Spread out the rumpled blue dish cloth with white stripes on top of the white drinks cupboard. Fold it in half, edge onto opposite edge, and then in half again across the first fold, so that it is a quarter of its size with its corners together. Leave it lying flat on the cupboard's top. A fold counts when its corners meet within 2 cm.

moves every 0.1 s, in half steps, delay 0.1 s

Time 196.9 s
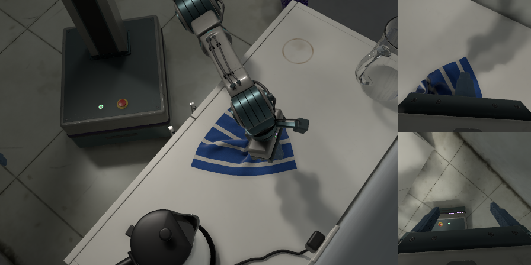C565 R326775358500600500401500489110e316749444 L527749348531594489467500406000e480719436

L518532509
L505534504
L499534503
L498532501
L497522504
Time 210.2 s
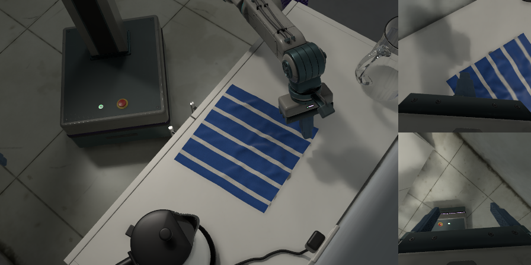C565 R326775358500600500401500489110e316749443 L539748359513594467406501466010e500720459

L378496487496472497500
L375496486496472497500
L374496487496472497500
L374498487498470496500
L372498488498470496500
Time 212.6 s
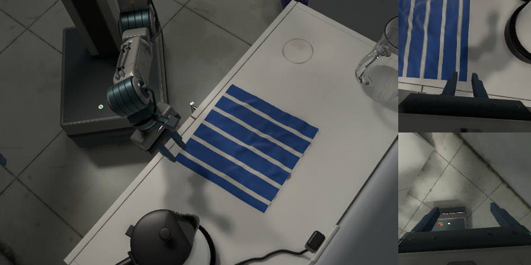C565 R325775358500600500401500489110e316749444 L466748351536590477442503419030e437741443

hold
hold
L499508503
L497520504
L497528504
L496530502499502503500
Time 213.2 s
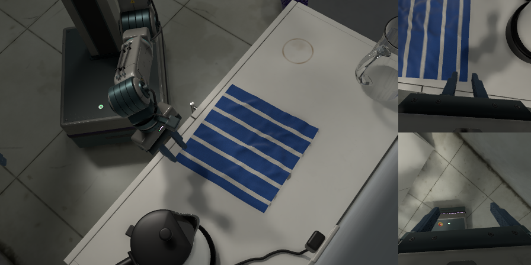C565 R325775358500600500401500489110e316749444 L466749352536590477442503419030e437741444

L496530502
L496532502
L497530504
L497528504500502500500
L497518504
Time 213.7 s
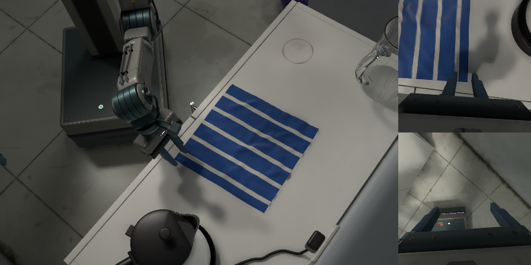C565 R325775358500600500401500489110e316749444 L465756352535591477441502419030e437743447

hold
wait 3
L501502502500500500470
hold
hold
hold
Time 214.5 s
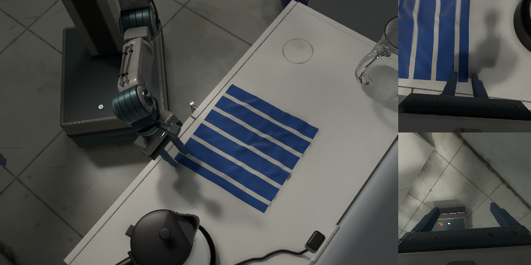C565 R325775358500600500401500489110e316749443 L465758352535591477440502420030e437744448

hold
hold
hold
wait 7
L503492505
L510474515496500497500
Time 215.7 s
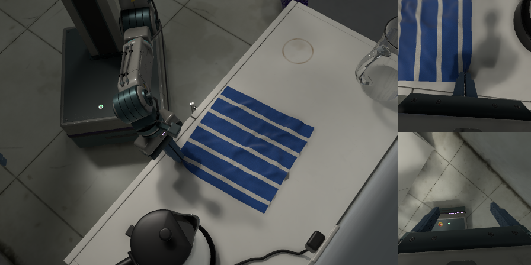C565 R325775358500600500401500489110e316749443 L465758352535591476441502420002e437744448

L518452527493500495500
L525432534490500494500
L528424542488502495500
L532424544487504498500
L536432547486508503500
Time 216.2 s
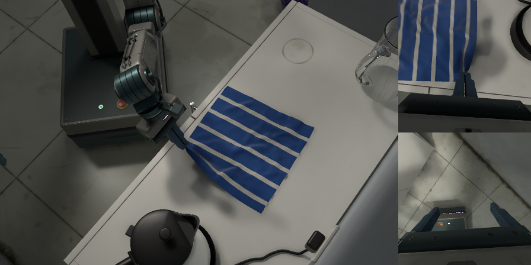C565 R325775358500600500401500489110e316749443 L469747358538588471440499420002e440745450

L540438551486510507500
L541442553483512511500
L540442556483512511500
L541446557482512514500
L542452559481514516500
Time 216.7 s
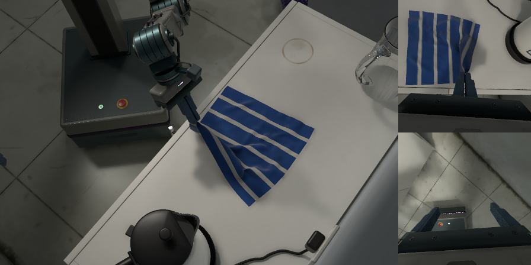C565 R326775358500600500401500489110e316749443 L478735368530586458435487426002e457746459

L545468560482516521500
L547486564481518528500
L548504565482518530500
L545518565483516532500
L540532560483516527500
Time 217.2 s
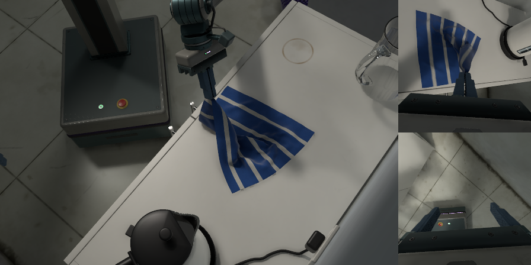C565 R326775358500600500401500489110e316749443 L488731381511582444430467436002e494735483

L535544554481514524500
L529548546482512518500
L524542537484508513500
L516530526489506508500
hold
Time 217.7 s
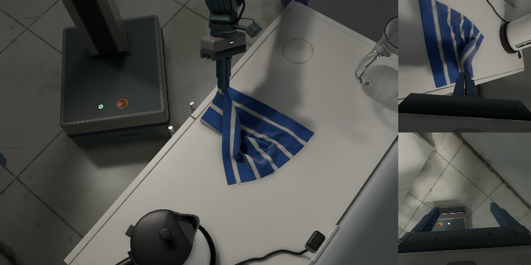C565 R326775358500600500401500489110e316749443 L495740391495576435431450448002e521705513

hold
hold
hold
L503512510
L505524518
L505536522
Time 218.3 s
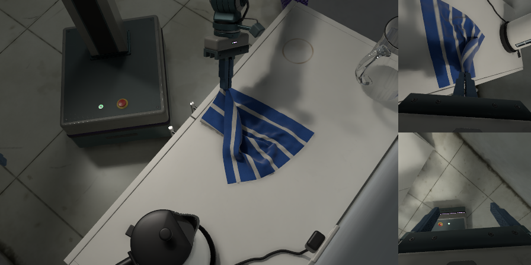C565 R326775358500600500401500489110e316749443 L496743392493574433431448449002e524697517

L506538524
L506538524
L508536523
L505536522
L504532521
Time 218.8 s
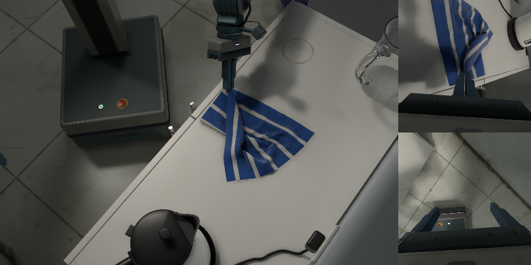C565 R326775358500600500401500489110e316749443 L497750396493574433431448449002e524697520

L501522515
hold
hold
hold
hold
hold
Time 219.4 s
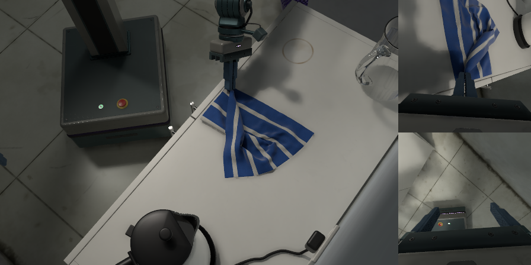C565 R326775358500600500401500489110e316749443 L498755399493574433431448449002e523697522

hold
L496494502
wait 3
L498498501500500500528
hold
hold
L499496503
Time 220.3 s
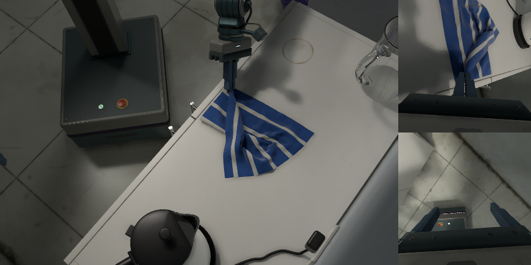C565 R326775358500600500401500489110e316749443 L498755399493574434431448449002e523698522

hold
hold
hold
hold
L499494503
L501480506506496495500
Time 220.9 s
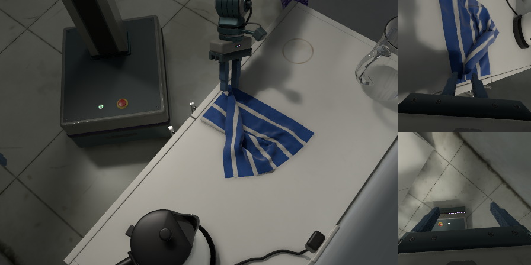C565 R326775358500600500401500489110e316749443 L498755399493574433431448449030e523697522

L505464509514492488500
L507448510523488484500
L510442506526486480500
L506448486523494479500
L503460458518506479500
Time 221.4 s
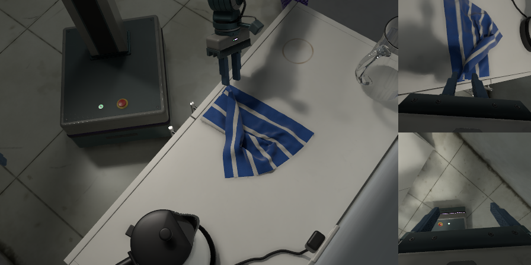C565 R326775358500600500401500489110e316749443 L499747400505582443431462439030e525695518

L499478424514522479500
L494490397512530480500
L488498382510536481500
L486500374510536481500
L486500374510538481500
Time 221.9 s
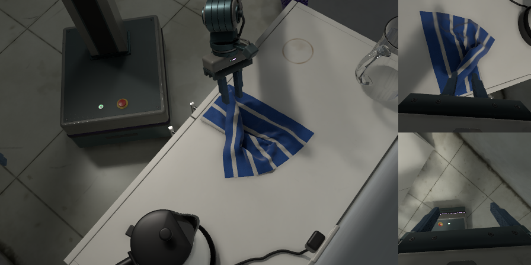C565 R326775358500600500401500489110e316749443 L499744382508587451417478449030e507726497

L487500376510538481500
L488500378510538481500
L490502377509536479500
L491502383508534480500
L492502394507532483500
